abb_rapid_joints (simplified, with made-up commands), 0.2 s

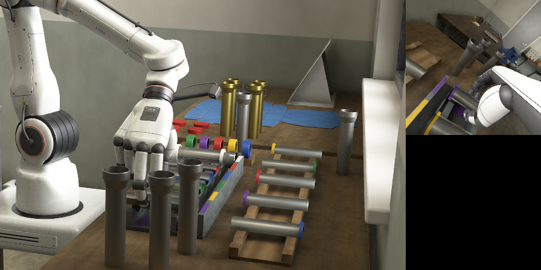R joints 11 -19 134 -62 75 76, 385 -192 59, 0 0 -100, 1 -100 0, 36, tips 22 37 177, 33 94 178, 9 94 178, -14 61 80, -31 59 72. Torso joints 380. Camera 750 -1450 495, -20 95 -23, 97 22 5
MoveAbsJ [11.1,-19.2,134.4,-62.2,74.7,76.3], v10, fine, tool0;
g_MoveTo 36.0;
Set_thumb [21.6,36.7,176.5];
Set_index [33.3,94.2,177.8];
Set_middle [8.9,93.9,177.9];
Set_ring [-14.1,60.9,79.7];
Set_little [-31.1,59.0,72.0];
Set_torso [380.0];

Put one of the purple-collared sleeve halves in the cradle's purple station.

MoveAbsJ [11.2,-18.9,135.0,-62.3,73.8,77.2], v30, fine, tool0;
g_MoveTo 21.3;
Set_thumb [22.3,50.5,173.2];
Set_index [32.4,87.0,176.1];
Set_middle [8.1,86.1,175.8];
Set_ring [-14.5,60.5,79.9];
Set_little [-30.0,58.9,72.8];
